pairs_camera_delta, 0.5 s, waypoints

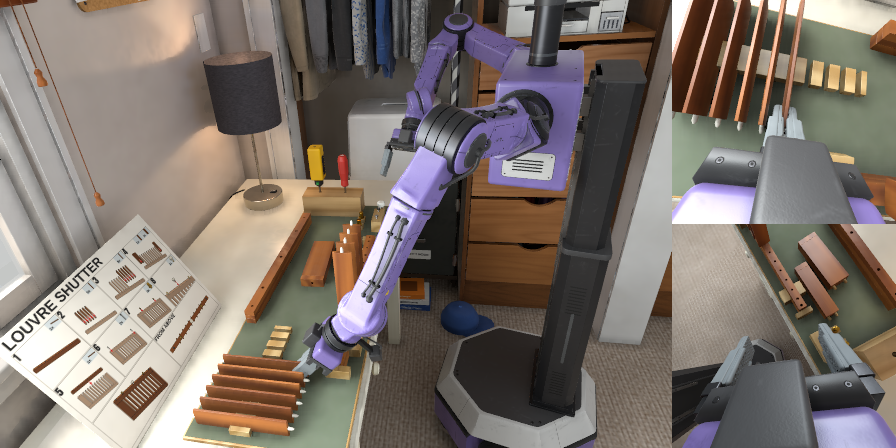R 181 -139 1286, -26 96 -7, -85 -20 49, 94. L -69 292 932, -56 64 52, 20 -51 84, 7. Base. Camera 746, -9 -86 -50

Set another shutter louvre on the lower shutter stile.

R: position x=+0 y=+0 z=+0 | L: position x=-3 y=-60 z=-32 rotation rx=-1.6 ry=+4.4 rz=-7.5 grip=-7 | base forward=+0 left=+0 turn_left=+0.0
